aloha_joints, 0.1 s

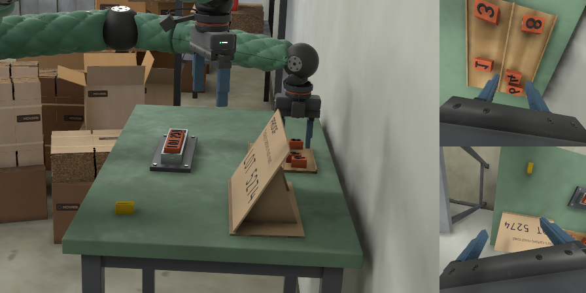R joints -18 125 28 117 -59 80 -142, 622 -401 279, 0 0 -100, 0 100 0, 110. L joints 95 3 -98 53 98 -86 -65, 971 -130 59, 0 0 -100, 90 -43 0, 55. Torso joints 614. Camera 97 -1664 625, 38 87 -32, 92 -39 4
[1.653, 0.051, -1.713, 0.932, 1.715, -1.503, -1.141, 0.50, -0.316, 2.174, 0.487, 2.046, -1.021, 1.401, -2.470, 1.00, 0.614]

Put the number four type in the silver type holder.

[1.651, 0.049, -1.714, 0.929, 1.709, -1.496, -1.141, 0.50, -0.316, 2.174, 0.487, 2.046, -1.021, 1.400, -2.470, 1.00, 0.614]
